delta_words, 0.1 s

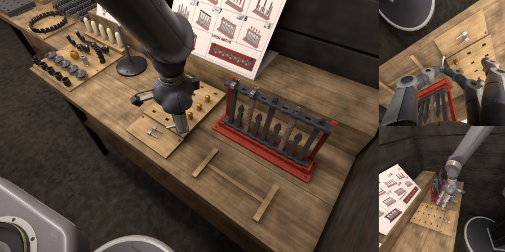R -66 521 425, -2 100 9, -31 -9 95, 8, tips 0 -17 175, 30 98 175, 0 14 178, -30 103 173. Base. Camera 668, -5 79 62, 100 6 0

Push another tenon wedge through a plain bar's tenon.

R right 22 up 13 near 18 cw 19 close 8t500506498i500496501m500491496r500505496 B500500500
